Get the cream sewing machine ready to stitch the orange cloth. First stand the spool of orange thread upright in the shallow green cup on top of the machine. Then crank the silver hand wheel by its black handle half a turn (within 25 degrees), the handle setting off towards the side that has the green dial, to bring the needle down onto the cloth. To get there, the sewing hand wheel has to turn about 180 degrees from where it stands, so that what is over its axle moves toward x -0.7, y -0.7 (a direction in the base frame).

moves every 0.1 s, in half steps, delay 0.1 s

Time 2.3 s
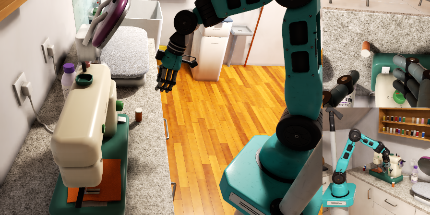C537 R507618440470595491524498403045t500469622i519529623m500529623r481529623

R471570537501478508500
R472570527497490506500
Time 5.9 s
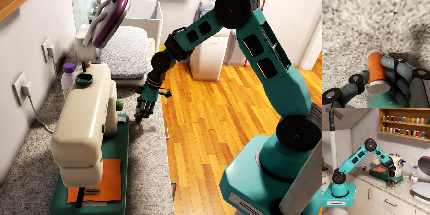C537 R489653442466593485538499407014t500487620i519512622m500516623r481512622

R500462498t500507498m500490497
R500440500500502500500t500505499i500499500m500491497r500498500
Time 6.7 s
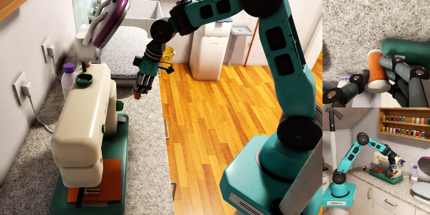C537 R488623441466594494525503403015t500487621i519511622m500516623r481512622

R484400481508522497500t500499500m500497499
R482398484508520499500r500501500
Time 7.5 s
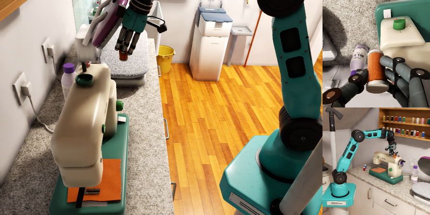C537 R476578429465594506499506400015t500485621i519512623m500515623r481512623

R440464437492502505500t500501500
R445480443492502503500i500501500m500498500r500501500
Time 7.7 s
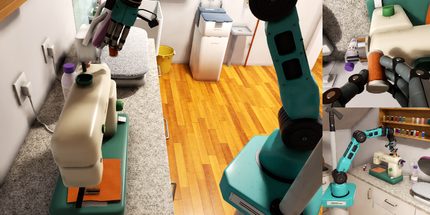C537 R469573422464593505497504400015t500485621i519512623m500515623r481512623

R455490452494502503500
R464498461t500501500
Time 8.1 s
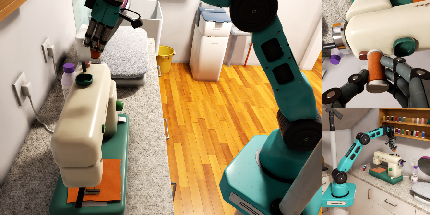C537 R460571412463593502496500400015t500485622i519513623m500515624r481513623

Rt500501500
R500500500498500502500
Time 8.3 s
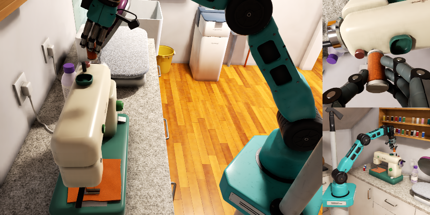C537 R459571411463593501496500400016t500485622i519513623m500515624r481513623

hold
R500500500500500500500
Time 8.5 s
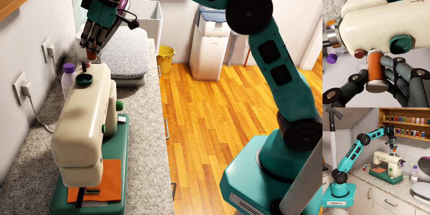C537 R459571411462593501496499400016t500485622i519513623m500515624r481513623

Rt500500499
hold
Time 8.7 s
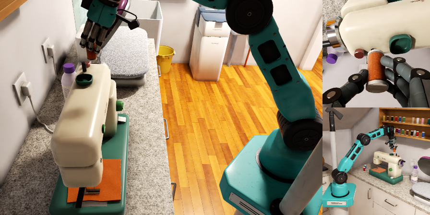C537 R458571411462593501496499400016t500485622i519513623m500515624r481513623

R500500496
R494502474t500501500
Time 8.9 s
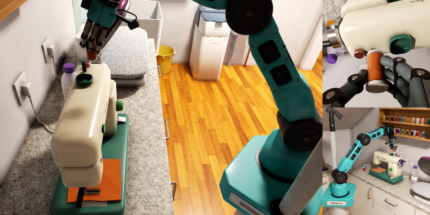C537 R459571411462593501496499400016t500484622i519513623m500515623r481513623

R486506451t500503500
R483518445t500504499i500499500m500497499r500499500
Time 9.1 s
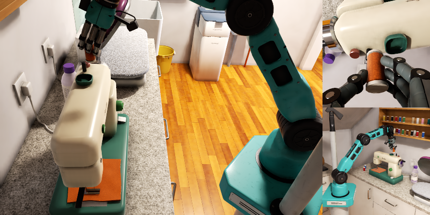C537 R457571407462593501496499400016t500484621i519513623m500515623r481513623

R486530455
R492536473t500502499
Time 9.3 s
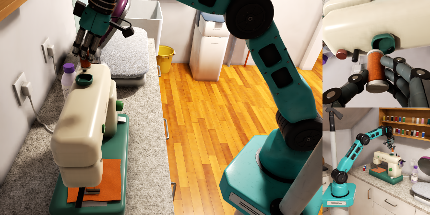C537 R456574401463593501496499400015t500485621i519513623m500515623r481513623

R497538488m500498499
R500530498t500501500i500501500r500501500
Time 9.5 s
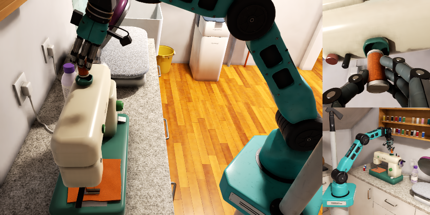C537 R455578399463593501496499400015t500485621i519512623m500515623r481512623

R502520498
R502510500
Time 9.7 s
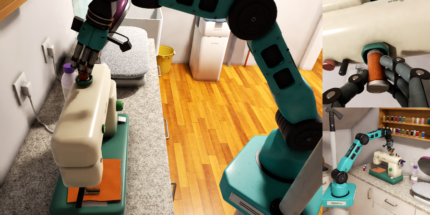C537 R455581398463593501496499400015t500485621i519512623m500515623r481512623

Rt500501500
hold
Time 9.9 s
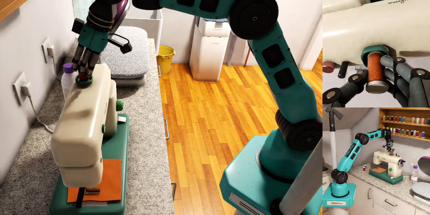C537 R455582398462593501496499400015t500485622i519513623m500515623r481513623

hold
Rt500501500m500499500
Rt500501500m500499500
Rt500499500i500501500m500501500r500501500
hold
Rt500498500i500502500m500502500r500502500
Rt500498500i500502500r500502500
Rt500495500i500506500m500505500r500505500
Rt500492500i500509500m500508500r500509500
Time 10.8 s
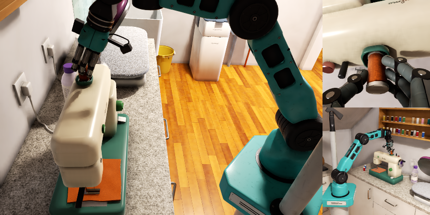C537 R455582398462593501496499400019t500483622i519515623m500517623r481515623

Rt500491500i500510500m500508500r500510500
hold
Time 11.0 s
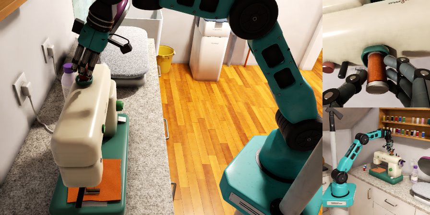C537 R455582398462593501496499400025t500480622i519519623m500520623r481518623

hold
hold
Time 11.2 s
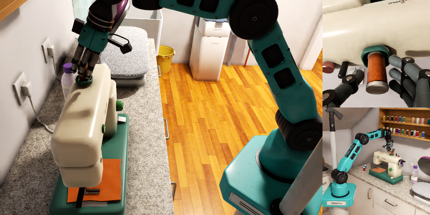C537 R455582398462593501496499400034t500475622i519524623m500524623r481524623

hold
Rt500499500
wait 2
R506480499
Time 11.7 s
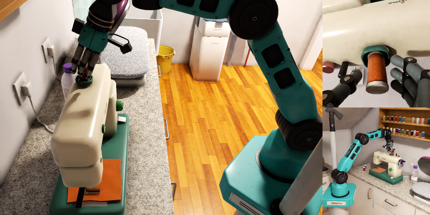C537 R455582398462593501496499400037t500473622i519526623m500525623r481526623

R514460501500502500500
R521454506498508504500
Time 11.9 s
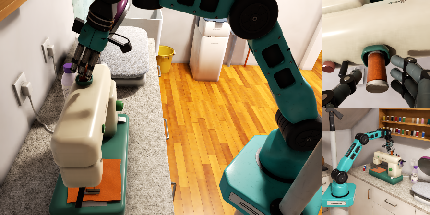C537 R455580398462593501496499400037t500473622i519526623m500525623r481526623

R523460514495514509500
R522472526489520509500
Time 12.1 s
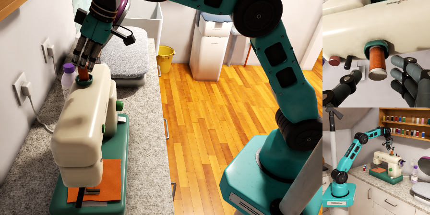C537 R458575399461592501493499400038t500473622i519526623m500525623r481526623

R517488535485526509500
R514500539481526508500
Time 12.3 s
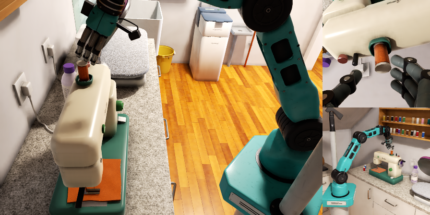C537 R460571402458591501486494401038t500473622i519526623m500525623r481526623

R514506541475522508500
R512510541473522508500
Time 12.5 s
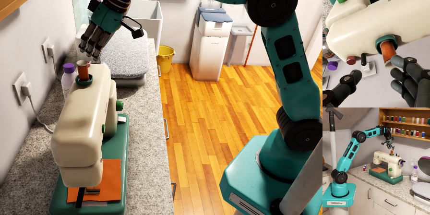C537 R462571406455589499476487404038t500473622i519526623m500525623r481526623

R511506537473520508500
R512508539473520508500
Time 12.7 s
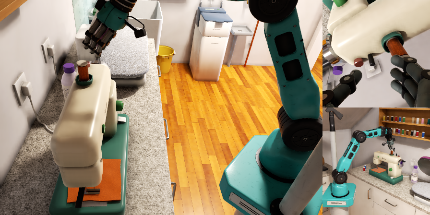C537 R463572410451587494468476408038t500473622i519526623m500525623r481526623

R514510541472520506500
R514510541470520507500
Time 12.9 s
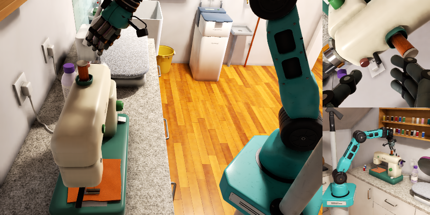C537 R464573414448584489462465414038t500473622i519526623m500525623r481526623

R512512541470520507500
R510514539472518506500
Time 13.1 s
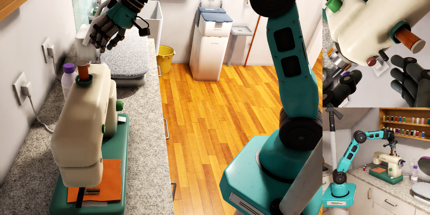C537 R466574419444581484457455422038t500473622i519526623m500525623r481526623

R508514539470518507500
R508516541468518507500
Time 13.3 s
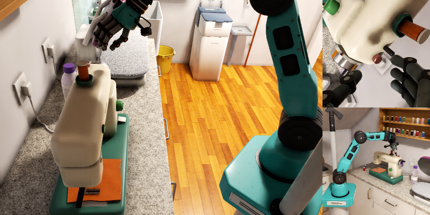C537 R467576423441578479453446431038t500473622i519526623m500525623r481526623

R506520542468516505500
R502522544470514505500
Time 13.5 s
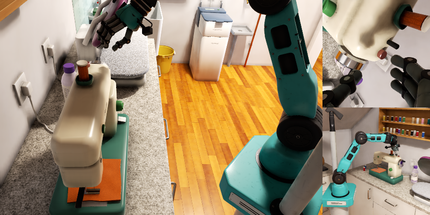C537 R468577427437573474450437441038t500473622i519526623m500525623r481526623

R502524544470514505500
R500526544468514505500
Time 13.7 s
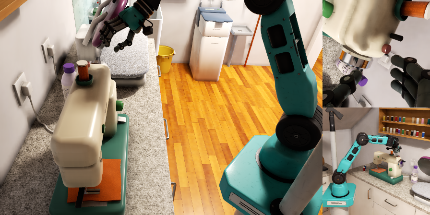C537 R468579432434569470448429452038t500473622i519526623m500525623r481526623

R498526542466514503500
R498528540466512501500
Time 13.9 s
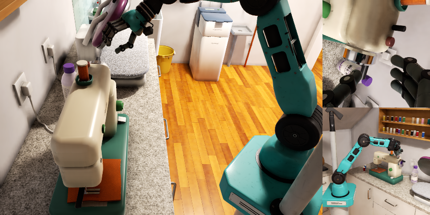C537 R468581436432565467447425461038t500473622i519526623m500525623r481526623

R497528538470508501500
R495524533474506498500
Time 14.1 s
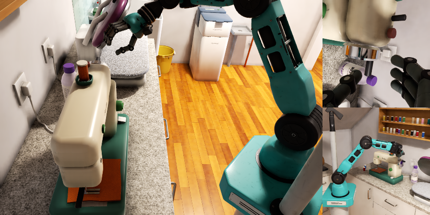C537 R468585441429559461446419477038t500473622i519526623m500525623r481526623

R494520525478506496500
R495516516482504496500
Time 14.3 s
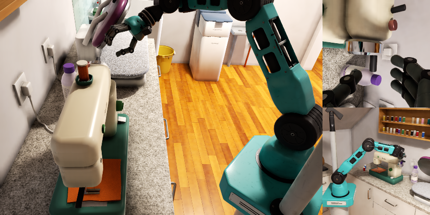C537 R467588445428555457445417487038t500473622i519526623m500525623r481526623

R497512514488502497500
R499506506494500499500
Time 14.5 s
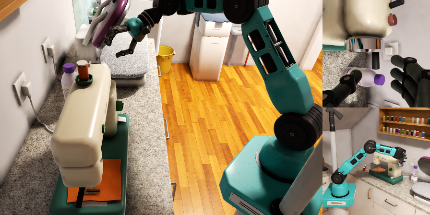C537 R467589446428553455444418493038t500473622i519526623m500525623r481526623

R500502500498500500500
R500500500
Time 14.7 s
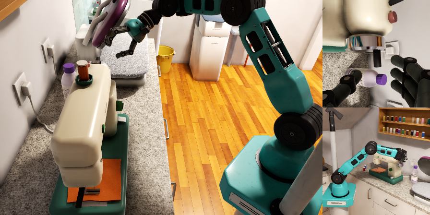C537 R467590448429552453443418496038t500473622i519526623m500525623r481526623

hold
R498502498t500502500i500499500m500498500r500499500
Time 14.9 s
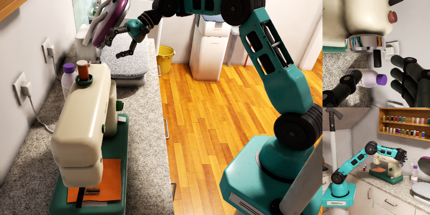C537 R467590448429552453443418497038t500473622i519526623m500525623r481526623

R483510491t500505500i500495500m500495500r500496500
R467520485m500495500
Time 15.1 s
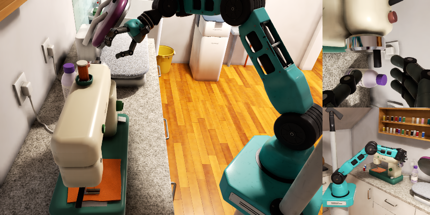C537 R466591447428552453443418497036t500474622i519526623m500525623r481525623

R457526486t500505500i500495500m500495500r500496500
R455528490t500504500i500496500r500496500
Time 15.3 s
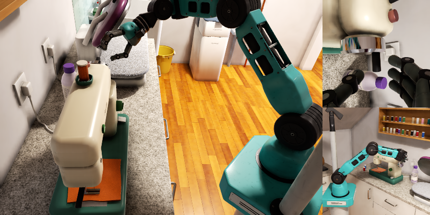C537 R462593446429552453443418497030t500477622i519522623m500521623r481523623

R457526492t500508498m500496499
R465524495t500501500i500499500m500499500r500500501
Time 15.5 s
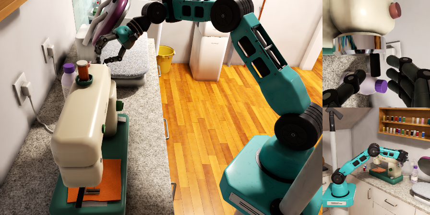C537 R458596445429552453443418497027t500478622i519520623m500520623r481521623

R476520498t500502499m500498499r500499500
R484516499t500498500m500501500r500499500
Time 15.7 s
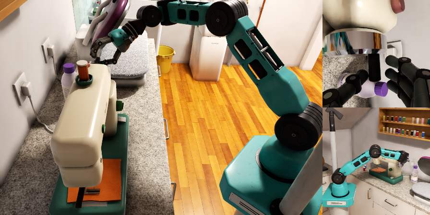C537 R453599444429552453443418496022t500481621i519519623m500518623r481520623

R496514500
R508512501
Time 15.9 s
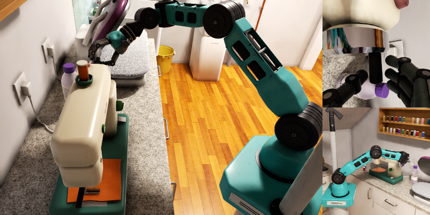C537 R452601444429552453443418497022t500481621i519519623m500518623r481520623

R520508502
R528502501i500499500
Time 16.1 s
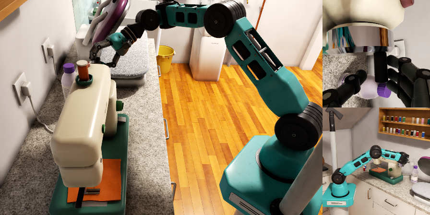C537 R453602444428552453443418497024t500480621i519520623m500519623r481519623

R532500501
R530502501i500497500
